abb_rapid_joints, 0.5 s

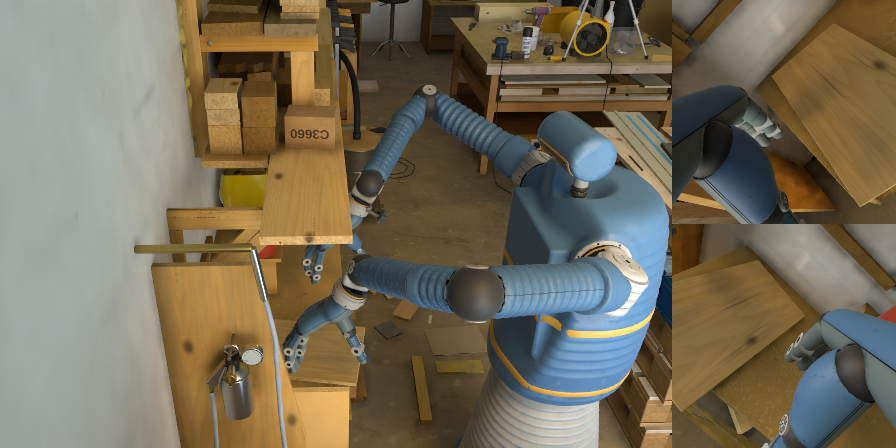R joints 117 47 54 116 -107 -57 63, 632 -258 168, -17 -10 -98, 97 15 -18, 154, tips 26 -17 196, 37 167 198, 7 168 200, -22 168 194. L joints 112 31 57 105 75 55 -115, 679 139 149, -16 12 -98, -96 22 18, 154, tips 26 17 196, 37 -167 198, 7 -168 200, -22 -169 194. Torso joints 254. Camera 707 1497 1353, -3 -87 -50, -100 3 0
T_ROB_R: MoveAbsJ [117.5,47.1,53.5,115.9,-107.2,-57.1,63.3], vmax, fine, tool0;
T_ROB_R: g_MoveTo 153.6;
T_ROB_R: Set_thumb [26.4,-17.3,196.4];
T_ROB_R: Set_index [37.1,167.1,198.5];
T_ROB_R: Set_middle [7.0,167.9,199.6];
T_ROB_R: Set_ring [-22.0,168.5,193.7];
T_ROB_L: MoveAbsJ [112.1,31.1,56.7,105.2,74.9,54.7,-114.6], vmax, fine, tool0;
T_ROB_L: g_MoveTo 153.6;
T_ROB_L: Set_thumb [26.4,17.3,196.4];
T_ROB_L: Set_index [37.1,-167.1,198.5];
T_ROB_L: Set_middle [7.0,-167.7,199.5];
T_ROB_L: Set_ring [-22.0,-168.7,193.6];
Set_torso [254.4];

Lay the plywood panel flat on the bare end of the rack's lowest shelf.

T_ROB_R: MoveAbsJ [108.4,41.3,51.8,106.2,-112.3,-50.5,63.1], vmax, fine, tool0;
T_ROB_R: Set_thumb [26.3,-17.2,196.4];
T_ROB_R: Set_index [37.1,167.0,198.5];
T_ROB_R: Set_middle [7.0,167.8,199.6];
T_ROB_R: Set_ring [-22.1,168.4,193.7];
T_ROB_L: MoveAbsJ [104.6,25.2,55.7,92.7,74.6,49.6,-120.1], vmax, fine, tool0;
T_ROB_L: Set_middle [7.0,-167.7,199.6];
